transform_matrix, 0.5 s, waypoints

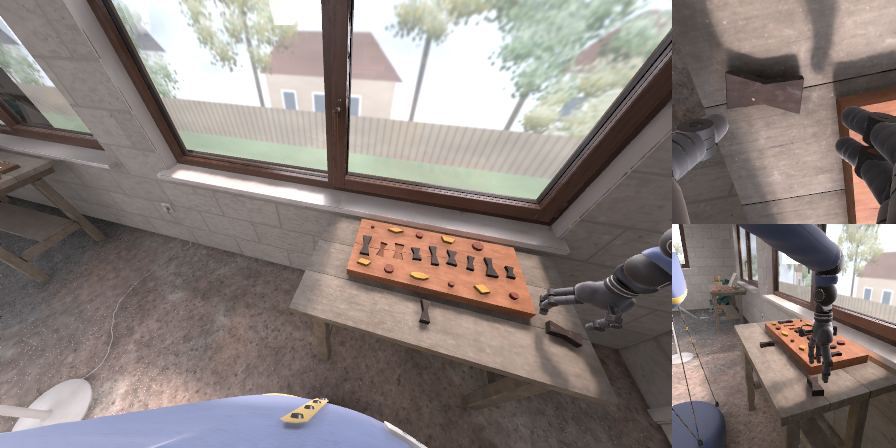R 632 -601 78, 1 0 -100, 25 97 1, 100, tips 0 -62 177, 15 61 178, -15 61 178. Base. Camera 132 14 795, 68 21 -70, 29 -96 -1
matrix: -0.968 0.249 0.009 0.632 0.249 0.969 0.003 -0.601 -0.008 0.005 -1.000 0.078; gripper: 0.100; thumb: 0.000 -0.062 0.177; index: 0.015 0.061 0.178; middle: -0.015 0.061 0.178
base: 0.000 0.000 0.000

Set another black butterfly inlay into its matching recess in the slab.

matrix: -0.965 0.262 0.002 0.608 0.262 0.965 -0.001 -0.619 -0.002 0.000 -1.000 0.060; gripper: 0.101; thumb: 0.000 -0.063 0.177
base: 0.000 0.000 -0.001
